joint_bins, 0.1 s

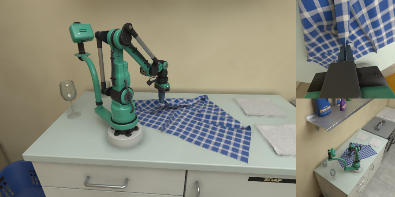R joints -8 2 135 1 91 14, 244 36 84, -2 1 -100, -10 -99 -1, 3. Camera -315 -536 484, 57 69 -44, 77 -64 -2

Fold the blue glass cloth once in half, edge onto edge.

118 128 111 127 127 144 16
